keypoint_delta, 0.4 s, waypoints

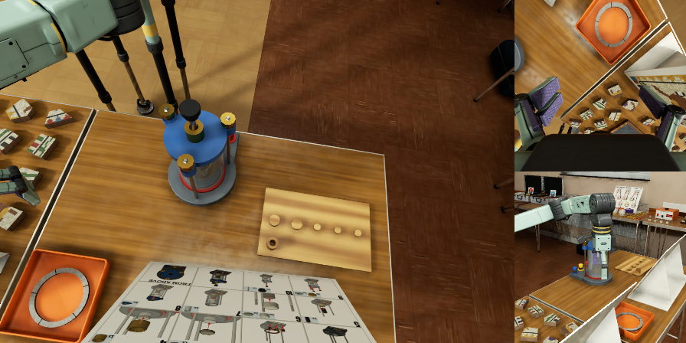R -389 487 132, 1 100 -1, -80 0 -61, 120. Base. Camera 1457, 7 90 42, 100 -8 0

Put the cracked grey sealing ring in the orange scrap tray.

R493482529499500502498500502 B500500500
